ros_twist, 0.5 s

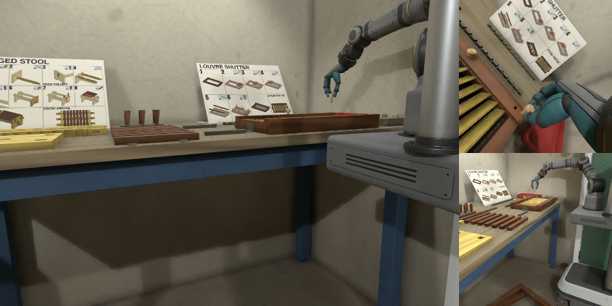R 611 -140 916, 0 1 -100, 98 18 0, 11, tips 13 26 105, 18 52 105, 4 47 106. Base. Camera -389 582 893, 94 -29 -17, -30 -95 -2

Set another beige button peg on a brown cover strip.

twist: {linear: {x: 0.020, y: 0.018, z: -0.040}, angular: {x: -0.01, y: -0.01, z: 0.10}}
gripper: {position: 0.000}
thumb: {thumb_x: -0.001, thumb_y: 0.002, thumb_z: -0.001}
index: {index_x: 0.000, index_y: -0.002, index_z: -0.001}
middle: {middle_x: 0.000, middle_y: 0.000, middle_z: 0.000}
cmd_vel: {linear: {x: 0.000, y: 0.000}, angular: {z: 0.000}}
